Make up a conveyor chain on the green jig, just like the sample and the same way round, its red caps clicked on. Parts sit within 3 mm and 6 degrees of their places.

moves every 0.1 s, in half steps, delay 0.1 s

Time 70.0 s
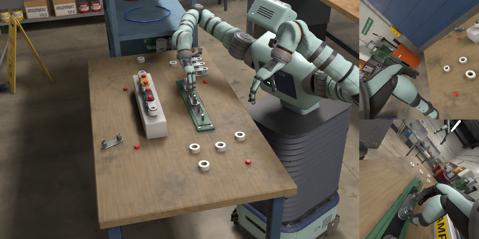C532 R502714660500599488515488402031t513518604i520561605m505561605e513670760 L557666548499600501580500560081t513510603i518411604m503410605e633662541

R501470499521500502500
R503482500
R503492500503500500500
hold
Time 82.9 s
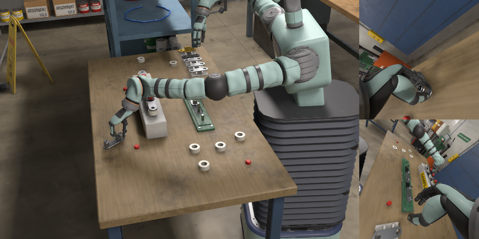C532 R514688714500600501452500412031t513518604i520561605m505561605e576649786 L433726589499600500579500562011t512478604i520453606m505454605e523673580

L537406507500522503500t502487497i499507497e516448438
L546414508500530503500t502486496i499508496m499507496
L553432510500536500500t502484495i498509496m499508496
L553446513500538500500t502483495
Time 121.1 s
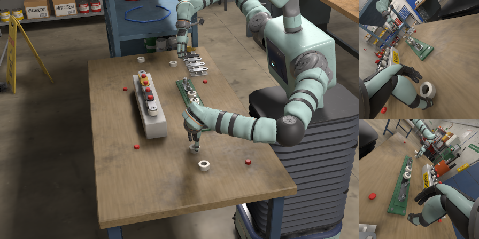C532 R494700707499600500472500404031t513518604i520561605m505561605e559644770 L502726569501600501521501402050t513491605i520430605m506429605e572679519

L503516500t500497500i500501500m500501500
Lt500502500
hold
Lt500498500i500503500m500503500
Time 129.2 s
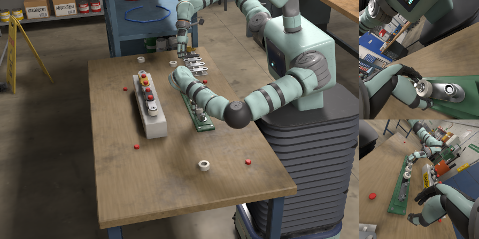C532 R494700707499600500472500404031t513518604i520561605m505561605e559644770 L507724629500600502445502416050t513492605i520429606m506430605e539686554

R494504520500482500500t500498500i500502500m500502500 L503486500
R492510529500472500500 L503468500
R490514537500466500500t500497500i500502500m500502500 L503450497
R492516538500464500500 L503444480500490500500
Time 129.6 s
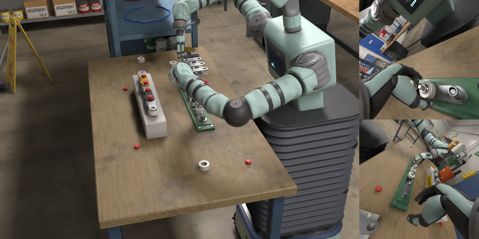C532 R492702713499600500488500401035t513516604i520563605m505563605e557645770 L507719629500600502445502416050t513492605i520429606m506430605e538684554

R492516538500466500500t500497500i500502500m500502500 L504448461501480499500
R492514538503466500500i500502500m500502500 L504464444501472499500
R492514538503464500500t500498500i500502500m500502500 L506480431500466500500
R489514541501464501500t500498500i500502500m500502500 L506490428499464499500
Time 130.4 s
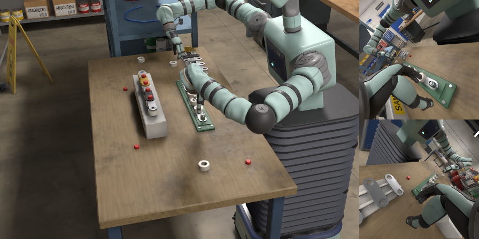C532 R487710731499600499541499409044t513511604i520568605m505568605e545656767 L508709604500600502489502401051t513492605i520429606m506429605e553676531

R489516538501464501500t500498500i500502500m500502500 L501496428499464499500
R488518539501464501500t500497500i500502500m500503500 L499496426499464499500
R488520539503464500500i500502500m500502500 L499496426500462500500m499499500
R490520539503464500500t500497500i500502500m500502500 L501498428500462500500
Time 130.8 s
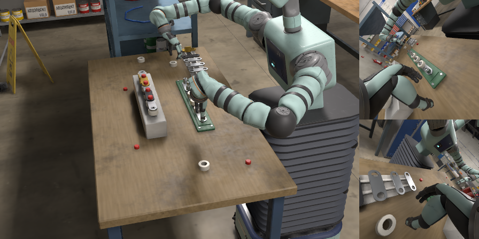C532 R484715740500600498564499423049t512509604i520570605m505570605e538660763 L508708588500600501517501402052t513493605i520428606m506429605e566673521

R490518537504466502500i500502500m500502500 L499498429499462499500i500499500m500499500
R492516532504472502500i500502500m500502500 L502498429499462499500
R494512525503478500500t500499500 L504498428500462500500t500501500
R497510517503484500500 L505498429500462500500
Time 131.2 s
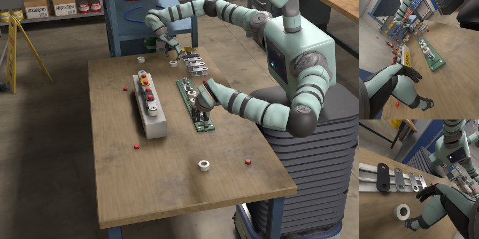C532 R481719748500600499580500440053t512506604i520572606m506572605e531662758 L508708572500600501545501411053t513493605i520428606m506428605e579669515

R500508508501490501500 L503500431500462500500m500499500
R503504506 L503502431499464499500
L504504428499464499500
L503506431500464500500
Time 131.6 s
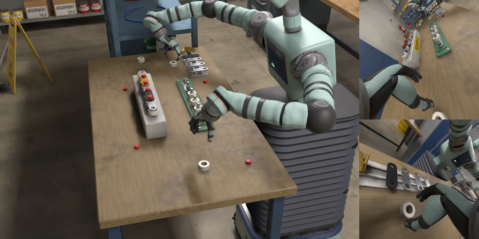C532 R480721750499600499583500445054t512506604i520573605m506573605e529662756 L509709557500600501569501427054t513494605i520428606m506427605e590664511

L502510438500466500500i500499500
L501514455499476501500
L502514473499486501500
L502508487
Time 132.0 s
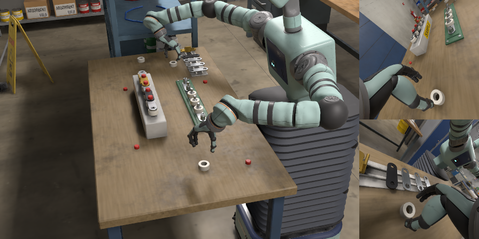C532 R481721750499600499583500445054t512506604i520573605m506573605e529662756 L509712545500600501583501444054t513494605i520427606m506427605e598660511

L501500499500498500500
hold
hold
R504504499t500503500i500498500m500497500
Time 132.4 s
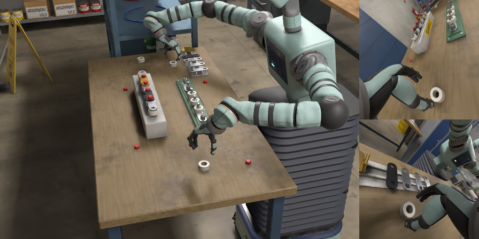C532 R480721750499600499583500445054t512506604i520573605m506573605e529662756 L509713544500600501584501445054t513494605i520427606m506427605e598660511

R507512499t500504500i500499500m500499500
R506522500t501509500i500497500m500496500
R504528502t500501500i500501500m500499500
R501524501t500506500i500497500m500496500 L501498499
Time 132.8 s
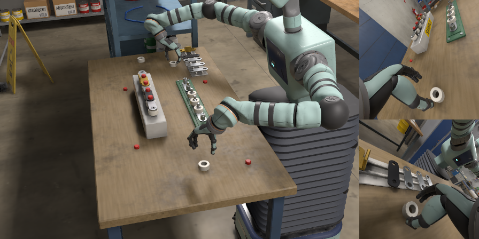C532 R481725750499600499583500445046t513512604i520571605m505570605e529664756 L509713544500600501584501445054t513494605i520427606m506427605e598660511

R501514499t500497500i500498500m500499500
Rt500498500
R503498500m500501500
hold
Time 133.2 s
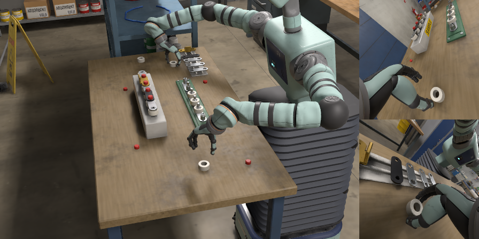C532 R481728750499600499583500445046t513510604i520569606m505569605e529666756 L509713544500600501584501445054t513494605i520427606m506427605e598660511

Rt500505500i500495500m500495500
hold
Rt500505500i500495500m500495500
Rt500504500i500494500m500495500
Rt500504500i500495500m500495500
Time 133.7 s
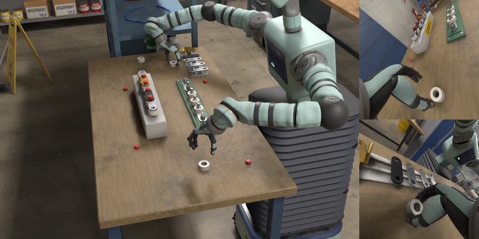C532 R481728750499600499583500445037t513515604i520564606m505564605e529666756 L509713544500600501584501445054t513494605i520427606m506427605e598660511

Rt500501500i500494500m500495500
Rt500502500i500498500m500499500
Rt501509499i499496499m500497499
Rt501516497i499494498m500495498
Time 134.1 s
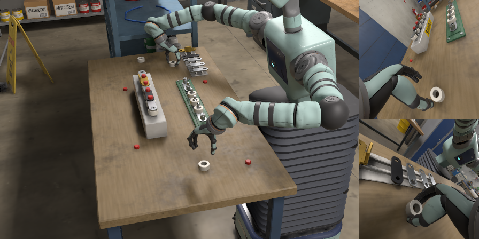C532 R481728750499600499583500445034t513514605i520561606m505561606e529666756 L509713544500600501584501445054t513494605i520427606m506427605e598660511

Rt501518496i499492498m500493497
Rt501518496i499490498m500492497
R506488489501498501500
R509470475501492501500
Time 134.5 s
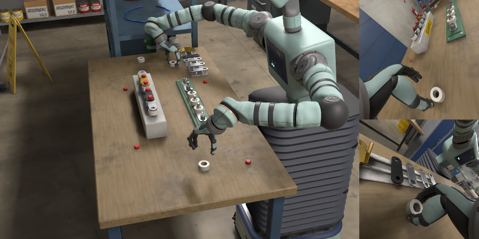C532 R481728750499600500584500445031t513517604i520560605m506560605e529666756 L509713544500600501584501445054t513494605i520427606m506427605e598660511

R516458452501484501500
R522460421501478504500
R525464405503472506500
R527468400503470506500
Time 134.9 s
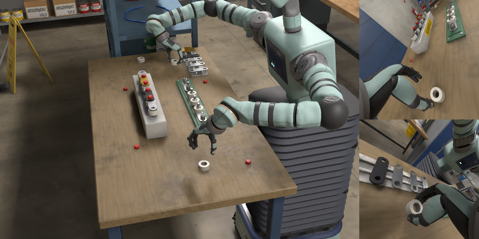C532 R484721737496600501590504457031t512517604i520560605m506560605e532662758 L509713544500600501584501445054t513494605i520427606m506427605e598660511

R526472396501470504500
R523472396500470506500
R524474397500470506500
R524476397500470506500
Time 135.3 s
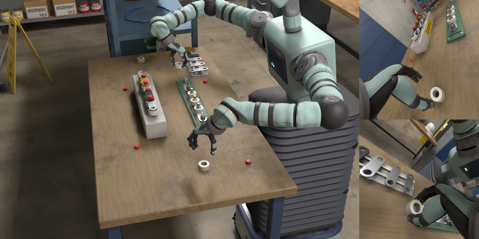C532 R489715715491600502597509479031t512517604i520560605m506560605e529660756 L509713544500600501584501445054t513494605i520427606m506427605e598660511

R523480402500470506500
R523482407498472504500
R521484417498476504500
R521486426498478504500
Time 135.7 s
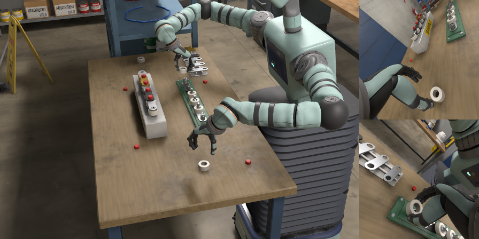C532 R494711694487599500599513501031t512517604i520560605m506560605e522660748 L509713544500600501584501445054t513494605i520427606m506427605e598660511

R519490435498480504500
R514494445498484504500
R511496454497486503500
R510500463499488501500
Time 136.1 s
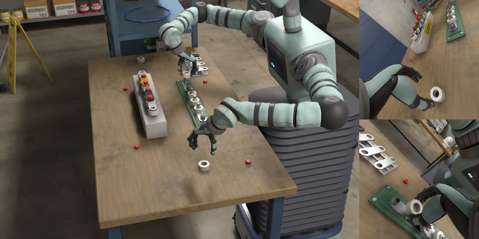C532 R498710680484599497598517515031t512517604i520560605m506560605e516661739 L509713544500600501584501445054t513494605i520427606m506427605e598660511

R509502475499492501500t503517496m499492498
R508504485499496501500
R506506495
hold
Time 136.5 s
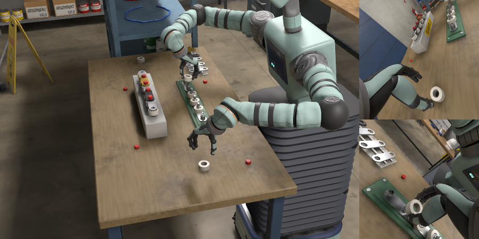C532 R499711675483598496596517520031t514517604i520560606m505560605e513662734 L509713544500600501584501445054t513494605i520427606m506427605e598660511

hold
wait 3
R503502503
R503506503t500517496m500493498
R504508504
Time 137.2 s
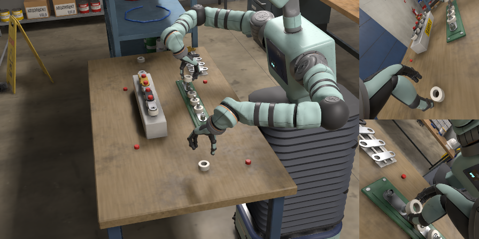C532 R499712675483598496597517520031t514517604i520560606m505559605e513663734 L509713544500600501584501445054t513494605i520427606m506427605e598660511

R504508504
R503508503
R504508502
R504508502
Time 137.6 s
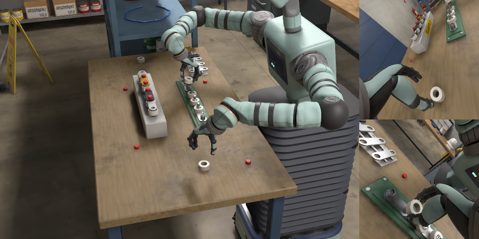C532 R499714676483598496597517520031t513517604i520560606m505560605e513664735 L509713544500600501584501445054t513494605i520427606m506427605e598660511

R503508503
R503510503
R503510503
R504506502
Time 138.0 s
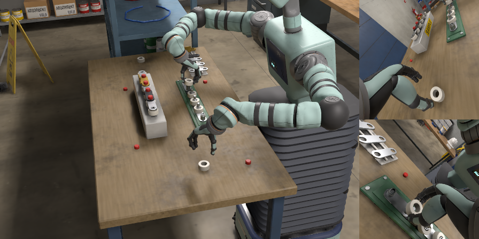C532 R500717676483598496597517520031t513517604i520560606m505560605e513666735 L509713544500600501584501445054t513494605i520427606m506427605e598660511

R503504500
R501504501
R501502501
R499500501
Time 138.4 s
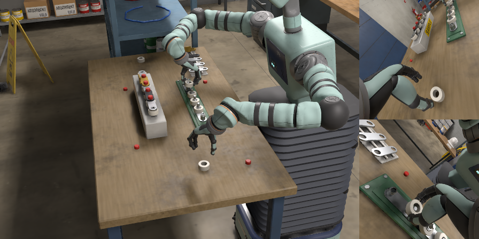C532 R500718676483598496596517520031t513517604i520560606m505560605e513667735 L509713544500600501584501445054t513494605i520427606m506427605e598660511

R496500501500500497500
R496502501502500493500
R497502500503500486500
R500502500503500480500
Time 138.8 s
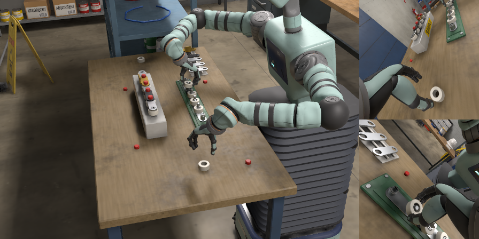C532 R499719676486599497597515520031t513517604i520560606m505560605e513667734 L509713544500600501584501445054t513494605i520427606m506427605e598660511

R501504501503500483500
R500506503503500489500
R500508503502500493500
R501508501
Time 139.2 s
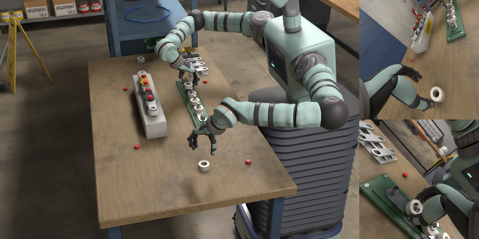C532 R499721676498600500598502520031t513517604i520560606m505560605e511667730 L509713544500600501584501445054t513494605i520427606m506427605e598660511

R501508501
R501506501
hold
hold
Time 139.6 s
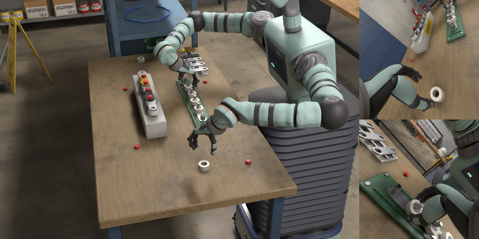C532 R499723676500600500598500520031t513517604i520560606m505560605e511668730 L509713544500600501584501445054t513494605i520427606m506427605e598660511

Rm500493498
Rt501508499i500496499m500497499
Rt500499500i500501500m500501500
hold
Rt500499500i500502500m500501500
Rt500498500i500502500m500502500
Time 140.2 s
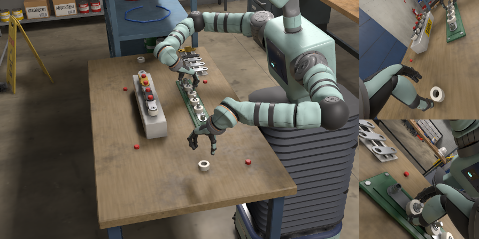C532 R499723676499600500598501520035t512515605i520563606m505562605e511668730 L509713544500600501584501445054t513494605i520427606m506427605e598660511

Rt500497500i500503500m500503500
Rt500492500i500508500m500509500
Rt500494500
hold
hold
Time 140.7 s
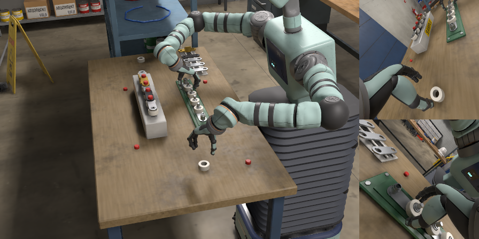C532 R499723676499600500598501520049t512508605i520570606m505570606e511668730 L509713544500600501584501445054t513494605i520427606m506427605e598660511

hold
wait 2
R503494503 L503508503500490500500
R504486502 L503520503500480500500
R503468500 L501530501500474500500e499498499
